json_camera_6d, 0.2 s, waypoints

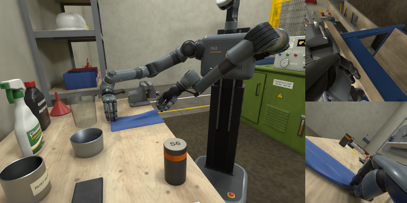R -189 80 823, 16 98 -15, 21 -18 -96, 0, tips 16 37 124, 24 49 124, 6 49 125, -13 47 121. L 60 39 906, -51 76 -39, 55 -6 -83, 25, tips 17 -26 124, 25 -67 124, 6 -68 125, -14 -67 121. Camera 355, -4 -95 -32
{"right": {"position": [-0.189, 0.080, 0.823], "rotation": [0.965, -0.119, 0.233, 0.209, -0.179, -0.961], "gripper": 0.000, "thumb": [0.016, 0.037, 0.124], "index": [0.024, 0.049, 0.124], "middle": [0.006, 0.049, 0.125], "ring": [-0.013, 0.047, 0.121]}, "left": {"position": [0.060, 0.039, 0.906], "rotation": [0.658, 0.641, 0.395, 0.555, -0.058, -0.830], "gripper": 0.025, "thumb": [0.017, -0.026, 0.124], "index": [0.025, -0.067, 0.124], "middle": [0.006, -0.068, 0.125], "ring": [-0.014, -0.067, 0.121]}}

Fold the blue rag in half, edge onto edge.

{"right": {"position": [-0.189, 0.083, 0.824], "rotation": [0.965, -0.122, 0.232, 0.210, -0.175, -0.962], "gripper": 0.000, "thumb": [0.022, 0.074, 0.106], "index": [0.022, 0.029, 0.115], "middle": [0.006, 0.037, 0.119], "ring": [-0.012, 0.047, 0.120]}, "left": {"position": [0.059, 0.040, 0.906], "rotation": [0.659, 0.641, 0.395, 0.554, -0.058, -0.830], "gripper": 0.025, "thumb": [0.017, -0.026, 0.124], "index": [0.025, -0.068, 0.125], "middle": [0.006, -0.068, 0.125], "ring": [-0.014, -0.067, 0.121]}}
